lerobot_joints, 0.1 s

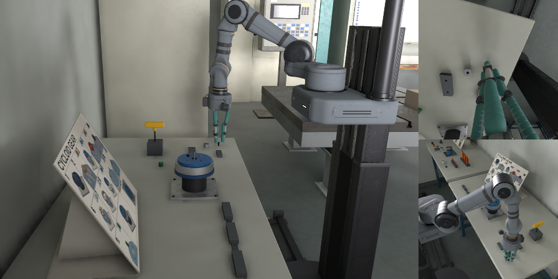R joints 70 -46 52 121 -1 8 10, 402 -272 33, 0 0 -100, -60 -80 0, 20. Torso joints 828. Base. Camera 558 1329 532, -7 -95 -30, -100 7 2
{"j1.pos": 69.7, "j2.pos": -46.1, "j3.pos": 51.9, "j4.pos": 120.7, "j5.pos": -0.6, "j6.pos": 8.3, "j7.pos": 9.7, "grip.pos": 16, "t1.pos": 827.6, "forward.pos": 0.0, "left.pos": 0.0, "turn_left.pos": 0.0}

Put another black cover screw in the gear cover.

{"j1.pos": 69.8, "j2.pos": -46.1, "j3.pos": 52.9, "j4.pos": 120.4, "j5.pos": -0.3, "j6.pos": 7.5, "j7.pos": 9.6, "grip.pos": 16, "t1.pos": 827.6, "forward.pos": 0.0, "left.pos": 0.1, "turn_left.pos": 0.0}
